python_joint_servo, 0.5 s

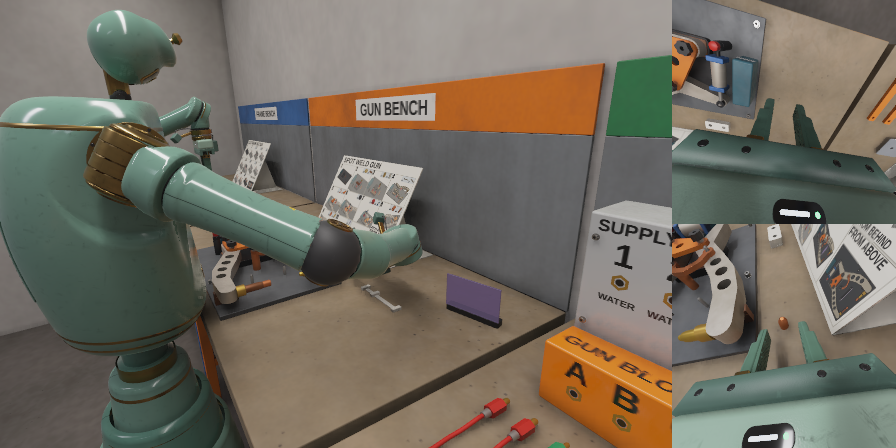R joints 65 40 -79 75 146 -61 111, 522 -105 892, 0 85 -53, 100 0 0, 40. L joints 118 104 -91 131 152 -138 81, 273 450 1090, 0 0 -100, -1 100 0, 28. Torso joints 342. Base. Camera 68 -863 1287, 44 85 -30, 88 -48 -6
right.servo_j([1.126, 0.698, -1.372, 1.313, 2.552, -1.058, 1.942])
right.gripper.move(0.040)
left.servo_j([2.060, 1.819, -1.589, 2.278, 2.646, -2.412, 1.412])
left.gripper.move(0.028)
torso.move(0.342)
base.move(0.000, 0.000, 0.000)

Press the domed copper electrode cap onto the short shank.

right.servo_j([1.106, 0.653, -1.377, 1.297, 2.516, -1.017, 1.936])
left.servo_j([2.060, 1.818, -1.591, 2.278, 2.644, -2.411, 1.410])
